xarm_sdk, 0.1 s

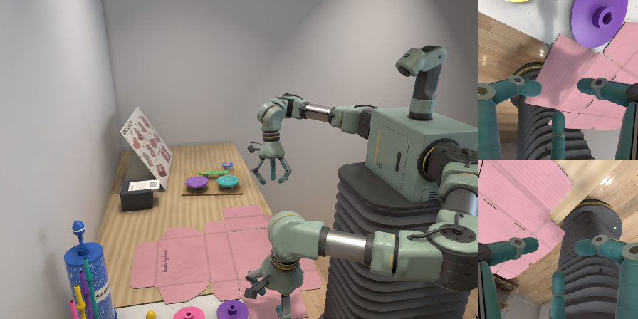R 421 -186 123, 0 22 -98, -97 -22 -5, 50, tips 0 -36 137, 27 16 133, -27 16 133. L 534 292 57, 0 -31 -95, 86 -49 15, 49, tips 0 35 137, 27 -16 133, -27 -16 133. Base. Camera 726 923 677, -15 -91 -38, -99 17 -1
right.set_servo_cartesian([421.2, -186.4, 123.4, -177.2, 12.4, -76.6])
right.set_gripper_position(297)
right.move_thumb(0.0, -35.6, 137.4)
right.move_index(27.1, 15.7, 133.0)
right.move_middle(-27.1, 15.8, 133.0)
left.set_servo_cartesian([534.3, 292.4, 56.7, 170.8, 15.5, 58.1])
left.set_gripper_position(295)
left.move_thumb(0.0, 35.3, 137.1)
left.move_index(27.1, -15.6, 133.3)
left.move_middle(-27.1, -15.8, 133.3)
base.move(0.0, 0.0, 0.0)

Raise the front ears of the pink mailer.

right.set_servo_cartesian([423.6, -187.7, 92.3, -172.9, 12.8, -60.7])
right.set_gripper_position(188)
right.move_thumb(0.0, -25.7, 136.4)
right.move_index(16.1, 8.7, 127.0)
right.move_middle(-16.1, 8.8, 127.0)
left.set_servo_cartesian([534.2, 295.6, 30.2, 170.9, 15.5, 58.6])
left.set_gripper_position(193)
left.move_thumb(0.0, 25.3, 137.1)
left.move_index(17.1, -9.6, 127.3)
left.move_middle(-16.1, -9.8, 127.3)
